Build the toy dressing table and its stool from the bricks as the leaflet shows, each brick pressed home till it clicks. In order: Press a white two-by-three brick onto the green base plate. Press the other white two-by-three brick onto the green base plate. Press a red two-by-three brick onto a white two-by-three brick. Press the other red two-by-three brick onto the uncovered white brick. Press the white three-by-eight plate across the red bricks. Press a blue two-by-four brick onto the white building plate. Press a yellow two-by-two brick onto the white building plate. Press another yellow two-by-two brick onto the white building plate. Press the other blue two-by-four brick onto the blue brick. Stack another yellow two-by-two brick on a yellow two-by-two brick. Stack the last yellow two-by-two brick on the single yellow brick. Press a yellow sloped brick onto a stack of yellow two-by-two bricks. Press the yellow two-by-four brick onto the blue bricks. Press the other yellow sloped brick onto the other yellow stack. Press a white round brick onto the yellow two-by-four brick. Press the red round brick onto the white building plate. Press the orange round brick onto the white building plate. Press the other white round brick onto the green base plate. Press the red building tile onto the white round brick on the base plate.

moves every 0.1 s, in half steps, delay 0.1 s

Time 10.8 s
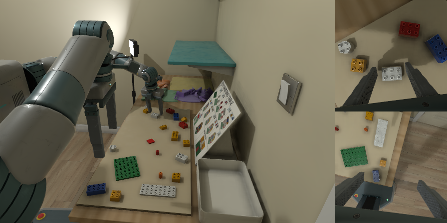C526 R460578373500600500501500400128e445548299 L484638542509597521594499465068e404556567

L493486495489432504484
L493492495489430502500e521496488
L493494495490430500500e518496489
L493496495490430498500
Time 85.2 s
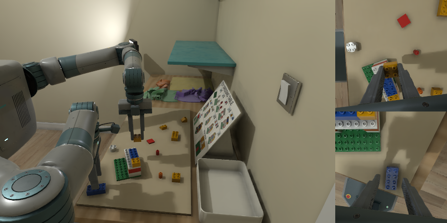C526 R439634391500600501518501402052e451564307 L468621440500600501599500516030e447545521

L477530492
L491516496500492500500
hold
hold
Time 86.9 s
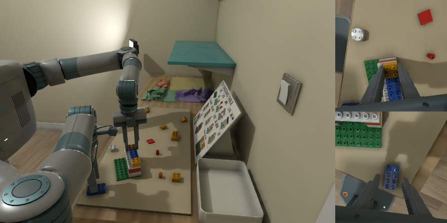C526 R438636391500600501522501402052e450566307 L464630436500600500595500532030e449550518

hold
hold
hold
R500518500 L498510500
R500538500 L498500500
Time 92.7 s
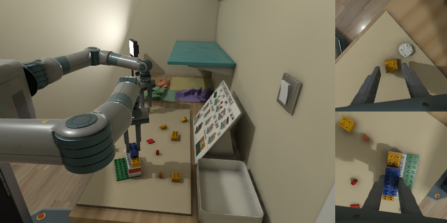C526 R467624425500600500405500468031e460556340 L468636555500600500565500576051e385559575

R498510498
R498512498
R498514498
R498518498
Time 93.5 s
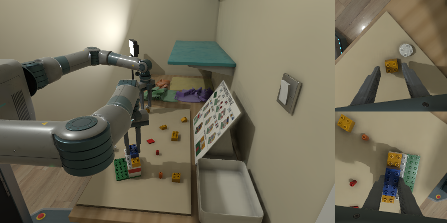C526 R467626425500600500405500468031e460558340 L467636555500600500565500576051e385559575

R498526498
hold
hold
R498512498 L500518498
R498502498 L500536498
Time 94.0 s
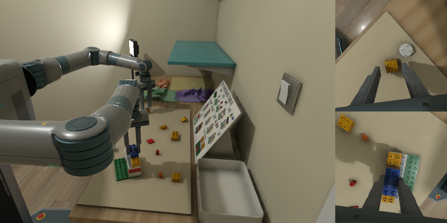C526 R467626425500600500405500468031e460558340 L467637555500600500565500576051e385560575

R498500498 L500544498
R498498498500500500514 L498534500
R496498497500500500513 L498518498
hold
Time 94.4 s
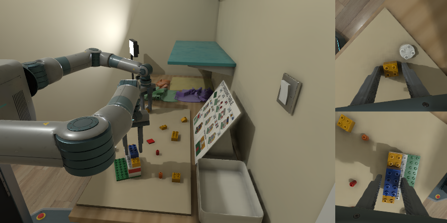C526 R468627425500600500405500468045e460558340 L468643555500600500565500576051e386561575

hold
L496498499500500500460
L498498500500500500460
L498498498500500500460
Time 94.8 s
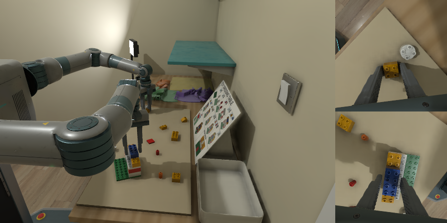C526 R467626425500600500405500468044e460557340 L468644555500600500565500576031e386561575

L498498498500500500490
L498498498500500500490
L498498498500500500490
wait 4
R498480500 L499482485500502500500
R503460496 L496468469500504500500
R520436490500506500500 L494454434500508500500e516484493
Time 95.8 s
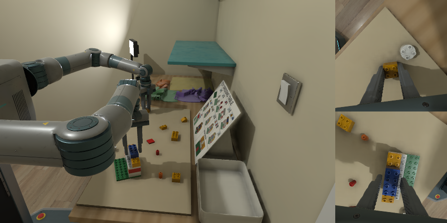C526 R467625425500600500405500468044e460556340 L468643554500600500565501576031e386561575

R545426478500514500500 L493452401500512500500e529482489
R580436464500522500500 L494452373500516500500e542478484
R607458451500528500508e495476483 L491456356500520500500e554478476
R620498446500532500500 L491458347500520500500
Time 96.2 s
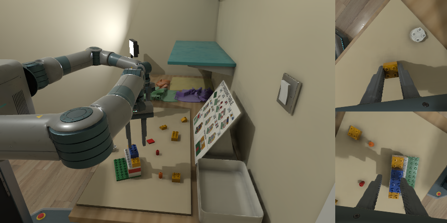C526 R476614421500600500403500476048e459550338 L467635538500600500570500571031e391558573

R622532446500534498500 L489460345500520502500
R616564449500532498500 L489460343500522502500
R609582452500530498500 L490462341498522502500
R598590456500526498500 L490464341498522500500e595472441
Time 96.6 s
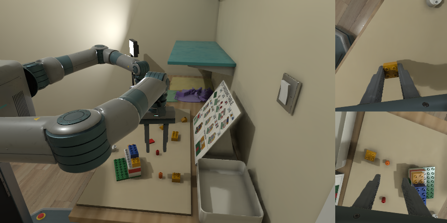C526 R494618414499600500400499493052e459553336 L466630516500600501577500563031e400555569

R585586461499522496500 L490468341498520500500e599468431
R559572471499516496500 L490470341498520500500
R536556482499510496500 L490472341498520500500
R516534491 L490472341498522500500
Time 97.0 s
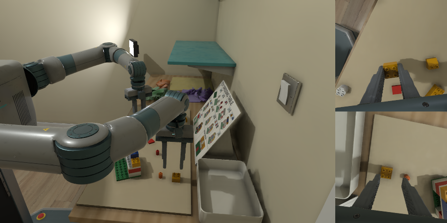C526 R509632408499600500400499506052e460561338 L465625490500600501584500554031e416550559

R505516497500502498500 L490474339500522500500e602472395
L488478339500522502500
L490480339500520500500
L490488349498520500500
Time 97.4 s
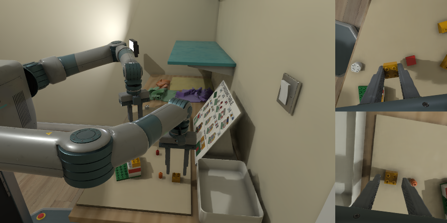C526 R511636407500600500400500508052e460563339 L464620461500600501591500541031e437544537

L491496366498518500500
L493512401498514500500
L494522436e534512441
L496520469e515508472
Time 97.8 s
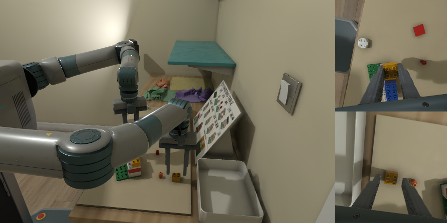C526 R511637407500600500400500508052e460563339 L463620441500600501594500533031e446544523

hold
hold
L498500500
hold
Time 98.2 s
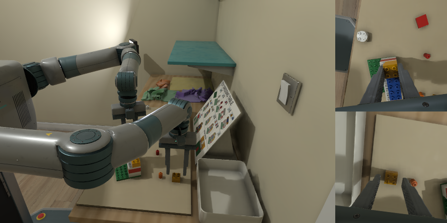C526 R511636407500600500400500508052e460563339 L463623437500600500595500532031e447545520

hold
hold
hold
L498500502
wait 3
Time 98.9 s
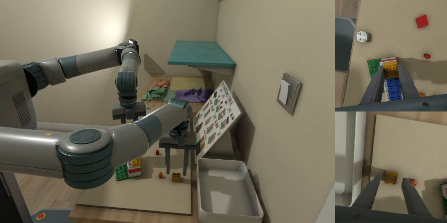C526 R511636407500600500400500508052e460563338 L463623438500600500595500532031e447545520

hold
L499502494500502500500
L500506488
L503508486
L502510490
L501510494
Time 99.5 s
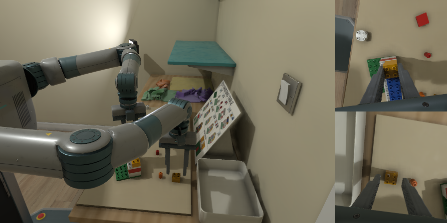C526 R511636407500600500400500508052e460563339 L464624436500600500595500531031e448546519

L498512498
L498512498
L498516500
L498522500
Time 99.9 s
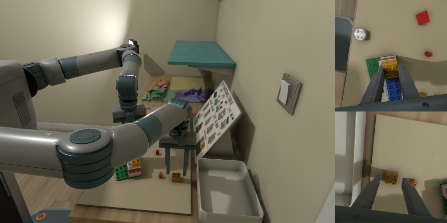C526 R511636407500600500400500508052e460563339 L464625436500600500595500531031e449547518

L498526500
hold
hold
hold
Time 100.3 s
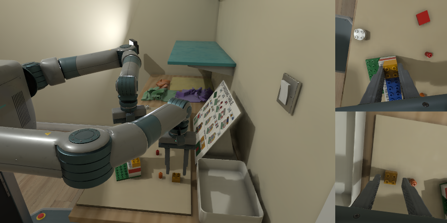C526 R511636407500600500400500508052e460564339 L464626436500600500595500531031e449547518

R500520500 L498512500
R500538500 L498502500
R500544500 L498500500
R500534498 L498498500500500500515
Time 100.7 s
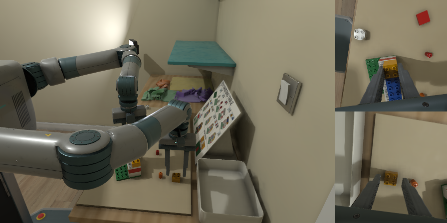C526 R511640407500600500400500508052e460566339 L464626436500600500595500531031e449547518

R498520500 L496498499500500500513
L496498499
hold
R498498498500500500460
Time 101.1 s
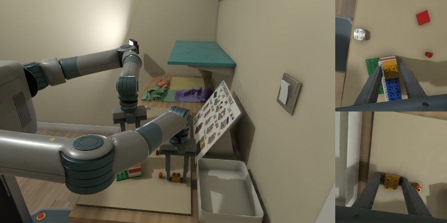C526 R511644407500600500400500508052e460568339 L464626436499600500595500531044e449547518

R498498498500500500460
R498498498500500500460
hold
hold
R498498500
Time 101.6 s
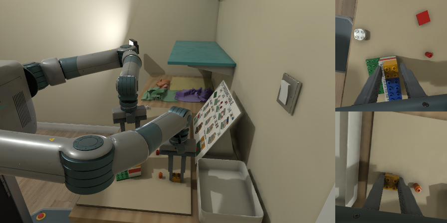C526 R511644407500600500400500508031e460568339 L464626436500600500595500531044e449547518

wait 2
L500478500500502500500
L503456505500504500500
L517430526500514498500
R496494499 L533420551500528498500
R492480500500498500500 L556434582500544500500
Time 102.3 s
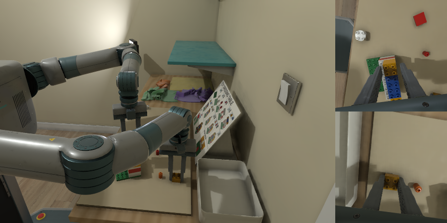C526 R511644407500600500400500508031e460568339 L465619438500600500596500527044e446543522

R483460503500496500500 L573460608500558500508e460500570
R462434505500490500500 L584490624502566500500e460514572
R440416507500482500500 L587506631502568498500
R413406510500474500500 L588516635511570498500
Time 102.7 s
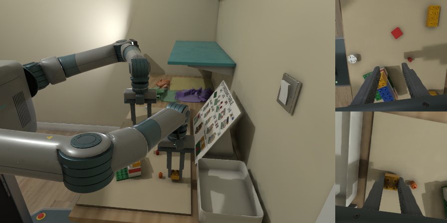C526 R508637408500600500400500505031e460563336 L478613455500600500600500495052e439544533

R392404510500470502500 L590520635517570495500
R377408513500466502500 L592524636520570492500
R371420512500464502500 L592526636523570488500
R373454512500464502500 L592530634521570486500
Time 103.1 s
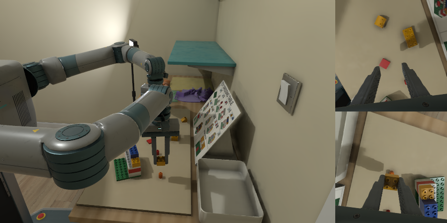C526 R493624409501600500400501490031e458556331 L491616475502600506592500461052e436547538

R384492510499466504500 L594530634521570484500e478518530
R415520508499476504500 L595532630520570481500e476518532
R448532504499484504500 L597534629518570479500
R475526501 L596536626516568479500
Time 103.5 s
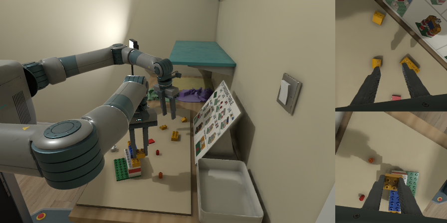C526 R474620411501600500404501471031e458554328 L508622500516598513566500425052e431551546

L594538624514568478500
L588540615510564478500
L578542601508556477500
L555542572505540483500
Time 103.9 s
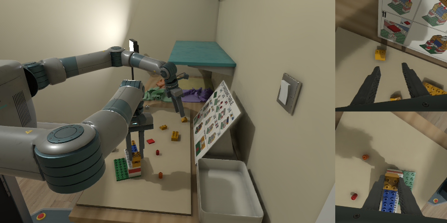C526 R472623412500600500405500469031e458555328 L523629520531595511534500406052e426557552

L535540541504524489500
L515526517
L506514503
L500502498500502498500
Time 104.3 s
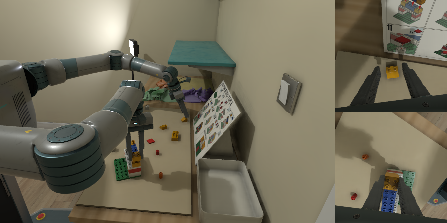C526 R472623412500600500405500469031e458555328 L529635528537592508520500402052e424560553

hold
hold
hold
R495504503
R493508507
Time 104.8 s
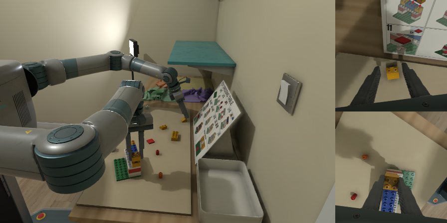C526 R472623412500600500405500469031e458555328 L529636528538592508520500402052e424561553

R492510509
R495510507
R495510503
R498512500
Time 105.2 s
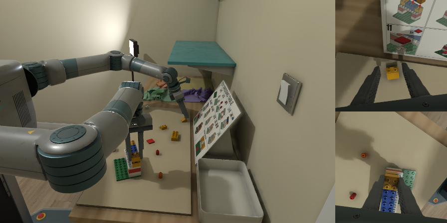C526 R471625413500600499405499469031e458557329 L529636528538592508520500402052e424561553

R498514500
R498516500
R498522498
R498526498502500500500
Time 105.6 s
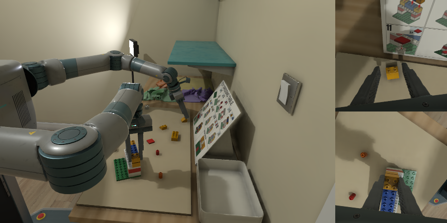C526 R471626413500600499405500469031e458558330 L529635528538592508520500402052e424561553

R498522498
hold
hold
R498512498e500504500 L500504498498500510500
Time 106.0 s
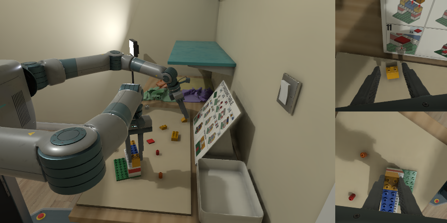C526 R471626413500600500405500469031e458558329 L529635528538592508520500402052e424561553

R498502498e500498500 L500510498496500520500
R498500498e500498500 L502522498495500524500
R498500498502500500515 L501534496496500522500
R498500498502500500513 L498536498
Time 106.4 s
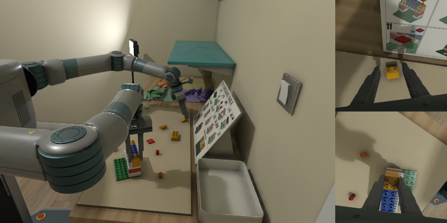C526 R471626413500600500405500469031e458557329 L529637528530595506520500402052e428561549

L496530497
R496496499 L496518499
L496508499502500500460
L498500498500500500460
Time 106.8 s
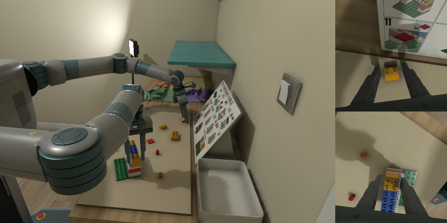C526 R471627413500600500405500469044e458557329 L529643528525597505520500402046e431563546

L498498498500500500469
L498496498500500500500
hold
hold
hold
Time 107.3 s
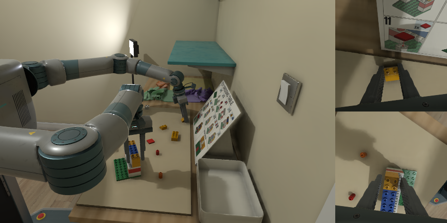C526 R471627413500600500405500469044e458557329 L529643528524597505520500402031e431563546

hold
L498496498
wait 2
R498480498 L497486493
R497460495 L496476487
R490436478500492498500 L494478470
R478426453500482498500 L492488456
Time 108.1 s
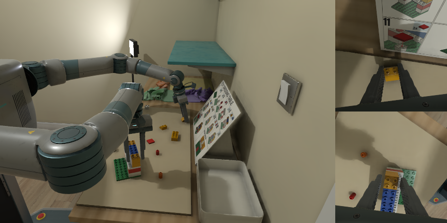C526 R471624413500600500405500469044e458556329 L529642527524597505520500402031e431563546

R465436418500468500500 L494504458
R454452389500458500492 L495514471
R446476369498452502500 L496514487
R443492363498448500500 L497508495500500500521
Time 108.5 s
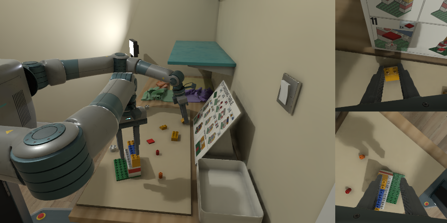C526 R466613400501600501412501452036e452550312 L529642521524597505520500402031e432563545

R441508362498446502500e434514369
R441518364500446502500 L498498500
R445524373500450502500
R451528387500456502500 L498494500
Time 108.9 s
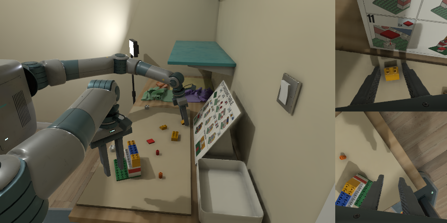C526 R458614380501600501428501431036e444552296 L529643521524597505520500402052e432563545

R463532416498468502500 L498482500
R476532446498480502500 L498470500499500504500
R489524473 L492462498497500518500
L486464497494500531500
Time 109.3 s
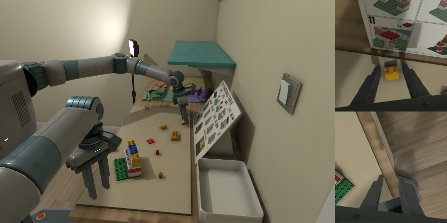C526 R452619365500600501444501417036e434556282 L529641521524597505520500402052e432563545

R497504495 L483472495493500537500
L483482495493500535500
L487490495495500526500
hold
